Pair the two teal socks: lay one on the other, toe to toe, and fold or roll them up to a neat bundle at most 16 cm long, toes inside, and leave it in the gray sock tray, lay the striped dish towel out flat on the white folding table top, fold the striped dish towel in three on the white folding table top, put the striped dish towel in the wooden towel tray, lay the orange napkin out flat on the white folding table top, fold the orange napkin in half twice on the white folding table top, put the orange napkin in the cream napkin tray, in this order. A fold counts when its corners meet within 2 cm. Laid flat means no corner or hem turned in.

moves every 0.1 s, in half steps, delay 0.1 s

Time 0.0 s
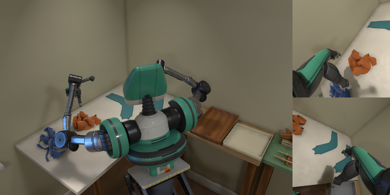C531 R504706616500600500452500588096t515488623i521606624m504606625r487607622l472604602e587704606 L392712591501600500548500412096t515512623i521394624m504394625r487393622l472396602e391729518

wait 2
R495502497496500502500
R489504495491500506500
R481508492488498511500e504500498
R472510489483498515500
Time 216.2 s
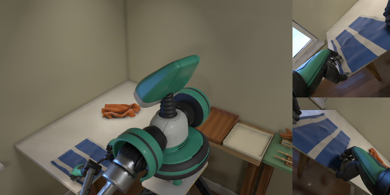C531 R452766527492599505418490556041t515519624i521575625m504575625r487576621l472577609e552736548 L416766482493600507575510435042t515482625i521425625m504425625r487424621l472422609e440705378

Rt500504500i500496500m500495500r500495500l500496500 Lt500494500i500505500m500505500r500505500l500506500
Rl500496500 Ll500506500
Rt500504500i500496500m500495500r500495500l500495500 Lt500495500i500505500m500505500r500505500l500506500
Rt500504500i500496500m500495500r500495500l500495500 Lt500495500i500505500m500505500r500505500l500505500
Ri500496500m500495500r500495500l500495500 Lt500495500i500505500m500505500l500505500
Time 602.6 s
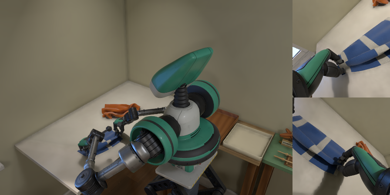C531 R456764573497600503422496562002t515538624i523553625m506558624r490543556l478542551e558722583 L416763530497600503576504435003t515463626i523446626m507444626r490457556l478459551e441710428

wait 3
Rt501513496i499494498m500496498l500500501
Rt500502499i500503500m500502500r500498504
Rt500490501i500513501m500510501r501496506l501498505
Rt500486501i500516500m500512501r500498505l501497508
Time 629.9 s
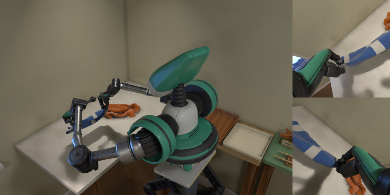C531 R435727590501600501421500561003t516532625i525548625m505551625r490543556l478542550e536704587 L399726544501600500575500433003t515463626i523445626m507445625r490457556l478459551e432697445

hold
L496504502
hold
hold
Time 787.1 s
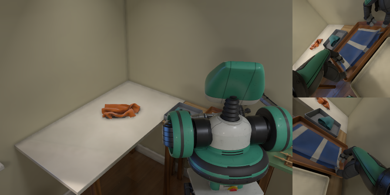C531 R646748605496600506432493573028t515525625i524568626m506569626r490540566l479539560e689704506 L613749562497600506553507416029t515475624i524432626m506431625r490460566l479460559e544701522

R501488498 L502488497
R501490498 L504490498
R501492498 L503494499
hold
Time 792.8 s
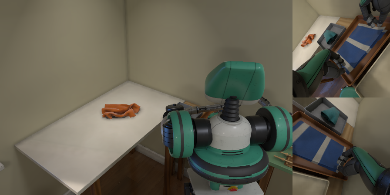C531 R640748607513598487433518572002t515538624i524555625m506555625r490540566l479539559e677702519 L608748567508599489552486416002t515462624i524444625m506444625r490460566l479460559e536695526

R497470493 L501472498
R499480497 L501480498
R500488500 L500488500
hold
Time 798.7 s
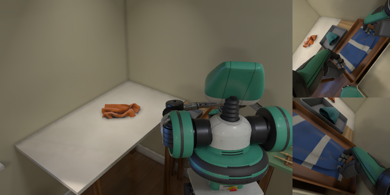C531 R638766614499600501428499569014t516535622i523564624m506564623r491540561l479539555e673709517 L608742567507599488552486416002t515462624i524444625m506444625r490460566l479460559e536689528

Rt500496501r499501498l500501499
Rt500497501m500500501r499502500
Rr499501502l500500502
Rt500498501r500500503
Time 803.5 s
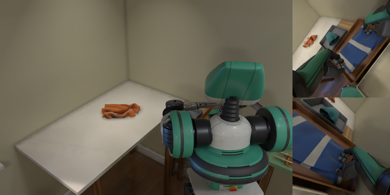C531 R638765614499600501428499569032t515524624i523572625m506571625r490541560l478541554e674709517 L608742567507599488552486416002t515462624i524444625m506444625r490460566l479460559e536689528

Ri500499500m500499500l501499502
Rr500499502l501499502
hold
R500498500r500500501
R501486498t500498500i500501500m500501500r500500502l500500501
R501476498t500496500i500503500m500503500r500500502l500500502
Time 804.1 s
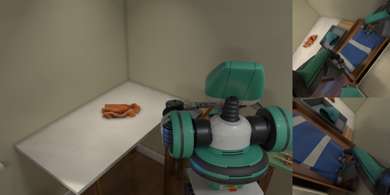C531 R638765614500600501428499569032t515524624i523571625m506571625r490540563l479539557e674709517 L608742567507599488552486416002t515462624i524444625m506444625r490460566l479460559e536689528

R500472500t500495500i500504500m500504500r500500502
R498472499r500500502
R498472496r500500501
R498476496
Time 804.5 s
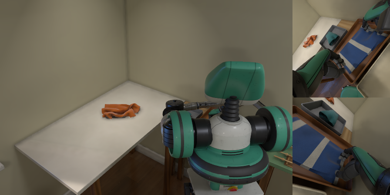C531 R638759613500600501428499569041t515519624i523575625m506575625r490540566l479539559e676707516 L608742567507599488552486416002t515462624i524444625m506444625r490460566l479460559e536689528

R498486499
hold
hold
R499500502493500493500t500502500i500499500m500499500
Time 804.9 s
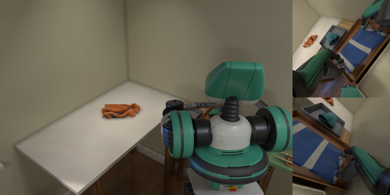C531 R638757613500600501428499569041t515519624i523575625m506575625r490540566l479539559e676707516 L608742567507599488552486416002t515462624i524444625m506444625r490460566l479460559e536689528

R499498502484500485500t500508500i500493500m500493500
R498498503481500481500t500512500i500489500m500489500
R501498503481500481500t500512500i500489500m500489500
R501498503483500482500t500502500i500497500m500498500
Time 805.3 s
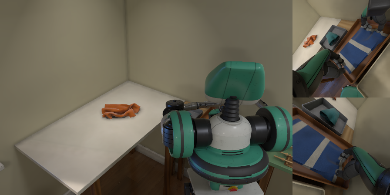C531 R638757613508599492428512569029t515525624i523569625m506569625r490540566l479539559e672704521 L608742567507599488552486416002t515462624i524444625m506444625r490460566l479460559e536689528

R501498503485500483500t500505498i500498499m500498499r500500499
R499498502490500489500t500501500i500498500m500498500r500500501
R498498499496500495500t500503500i500496500m500496500r500500501
Rm500496501
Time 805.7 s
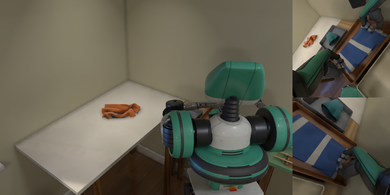C531 R639756613519596481431527567017t515532624i523564625m506564625r490540566l479539559e666700527 L608742567507599488552486416002t515462624i524444625m506444625r490460566l479460559e536689528

Ri500499500m500499500r500500499
Rt500508498i500497499m500497499r500500498l500500499
Rt500501500i501500500m500499500r500500499l500500501
R500500500t500506498i500497499m500496499r500500499l500500499
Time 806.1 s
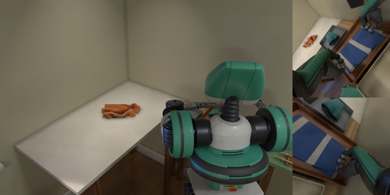C531 R639756613520596481431528567011t515534624i523561625m506560625r490540566l479539559e666700527 L608742567507599488552486416002t515462624i524444625m506444625r490460566l479460559e536689528

Rt500497501i500500501m500500501r500500501l500500501
Rt500501500i499500500m500499500
R500502500497500498500t500506499i499498500m500497499r500500498l501500498
R501506498494500494500t500498501i500500501m500501500r500500501l501500500
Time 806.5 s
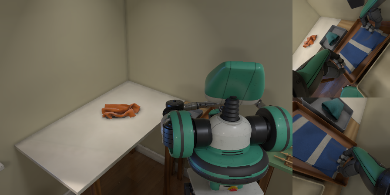C531 R639757613521596480431529566006t515538623i523559625m506558625r490540566l479539559e665700527 L608742567507599488552486416002t515462624i524444625m506444625r490460566l479460559e536689528

R501508498492500490500i501500500r500500501
R503510499490500489500i501501500
R503508499493500493500
R505508496496500495500
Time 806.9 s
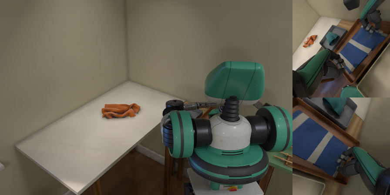C531 R640759613527593474433537564009t515535624i524559625m506559625r490540566l479539559e661698529 L608742567507599488552486416002t515462624i524444625m506444625r490460566l479460559e536689528

R505508496
R506508494498500499500
R506508494
R505508496
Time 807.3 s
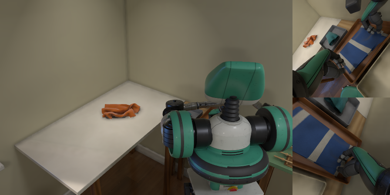C531 R641760612528592473434539564010t515534625i524560625m506559625r490540566l479539559e660698530 L608742567507599488552486416002t515462624i524444625m506444625r490460566l479460559e536689528

R505508496
R505510496
R505510496
R505508496
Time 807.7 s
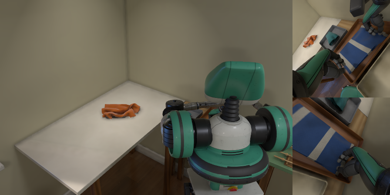C531 R642763611528592473434539564010t515534625i524560625m506559625r490540566l479539559e661699529 L608742567507599488552486416002t515462624i524444625m506444625r490460566l479460559e536689528

R502506497
R501504498
hold
R500500500
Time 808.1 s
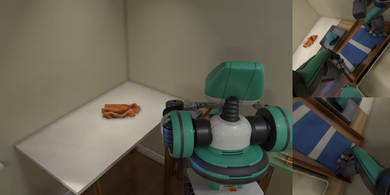C531 R643764611528592473434539564010t515534625i524560625m506559625r490540566l479539559e661700529 L608742567507599488552486416002t515462624i524444625m506444625r490460566l479460559e536689528

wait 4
R501500498
R502500497499498497500
R503500495
R503500495500500500500
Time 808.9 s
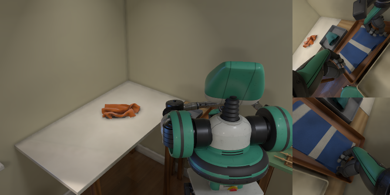C531 R643764610529592473433540563010t515534625i524560625m506559625r490540566l479539559e662700528 L608742567507599488552486416002t515462624i524444625m506444625r490460566l479460559e536689528

R506500494
R505500496
hold
hold
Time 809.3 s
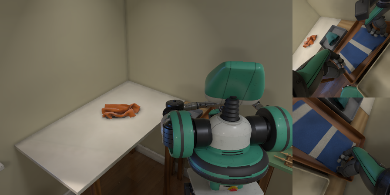C531 R644764609529592473434540563010t515534625i524560625m506559625r490540566l479539559e663700528 L608742567507599488552486416002t515462624i524444625m506444625r490460566l479460559e536689528

hold
R500490500m500501501
R501478498
R501466498504500505500
R500458496510502511500
R499456494511504512500m500499499
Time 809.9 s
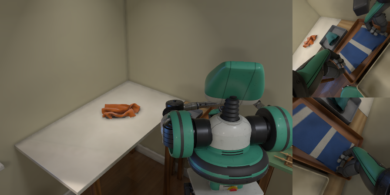C531 R644760609528593474433538564011t515534625i524560625m506560626r490540566l479539559e665700527 L608742567507599488552486416002t515462624i524444625m506444625r490460566l479460559e536689528

R499454494513504513500
R495456492511504512500e539496477
R494460491508504510500
R490464489506504509500
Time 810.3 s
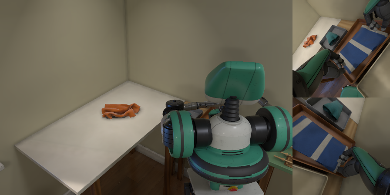C531 R643749608517597483432524569010t515534625i524560625m506559625r490540566l479539559e676700521 L608742567507599488552486416002t515462624i524444625m506444625r490460566l479460559e536689528

R490468489507504507500
R493474493506502506500
R494482494
R496490495502500501500
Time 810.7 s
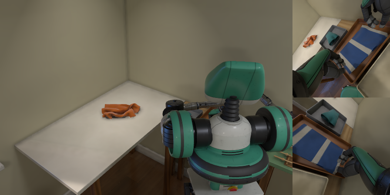C531 R641744607513598487432518571010t515534625i524560625m506559625r490540566l479539559e679700518 L608742567507599488552486416002t515462624i524444625m506444625r490460566l479460559e536689528

hold
R500500500
hold
hold
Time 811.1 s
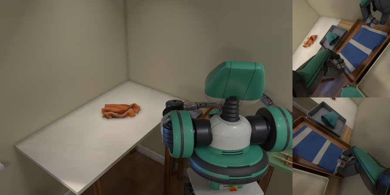C531 R641743606512598488432517572010t515534625i524560625m506559625r490540566l479539559e680700518 L608742567507599488552486416002t515462624i524444625m506444625r490460566l479460559e536689528

B503501505
B508504515
B514508526
B519511535
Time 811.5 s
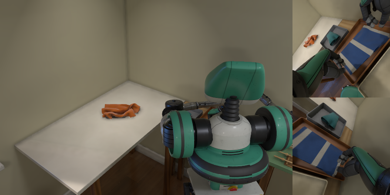C531 R635742609512599488430517570010t515534625i524560625m506559625r490540566l479539559e675700525 L604742569507599489555487418002t515462624i524444625m506444625r490460566l479460559e531689529

B524514544
B528516553
B531519559
B534520564
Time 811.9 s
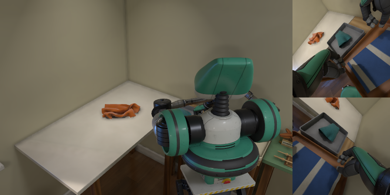C531 R604743626514599490421517559010t515534625i524560625m506559625r490540566l479539559e655700549 L579742582509599490566486426002t515462624i524444625m506444625r490460566l479460559e511689531

B536522568
B536522570
B536522569
B535521567
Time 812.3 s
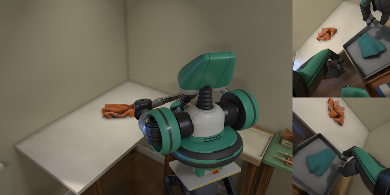C531 R563743640516598492412517544010t515534625i524560625m506559625r490540566l479539559e630700570 L547742592511599492578486439002t515462624i524444625m506444625r490460566l479460559e492689530

B534521564
B531519559
B528516552
B523513543
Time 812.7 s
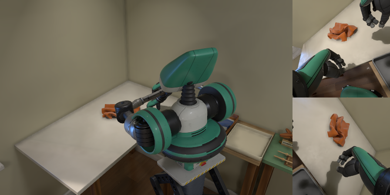C531 R512743646517598496405518524010t515534625i524560625m506559625r490540566l479539559e589700594 L506743596513599494589486457002t515462624i524444625m506444625r490460566l479460559e464689523

B518510534
B513507525
B508504514
hold
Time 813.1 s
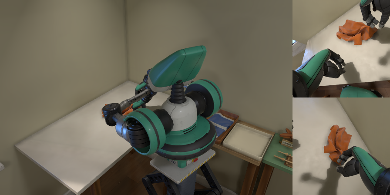C531 R490743646518598498403518515010t515534625i524560625m506559625r490540566l479539559e574700600 L488742595513599495593486466002t515462624i524444625m506444625r490460566l479460559e455689519

hold
hold
hold
hold
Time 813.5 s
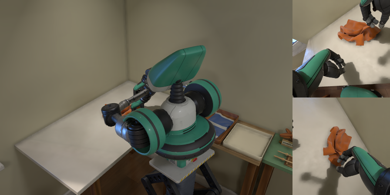C531 R490742646517598498403517515010t515534625i524560625m506559625r490540566l479539559e574700600 L488742595513599495593486466002t515462624i524444625m506444625r490460566l479460559e455689519

R499500497500502500500t500498500i500502500m500503500 L482500498502508501500t500503500i500498500m500498500
R502498497501506503500t500492500i500508500m500508500 L463500498504518505500t500508500i500492500m500492500
R503498495502508504500t500487500i500513500m500513500 L446500496506526509500t500513500i500487500m500487500
R504498491501510506500t500486500i500513500m500513500 L436500496506532509500t500517500i500483500m500483500
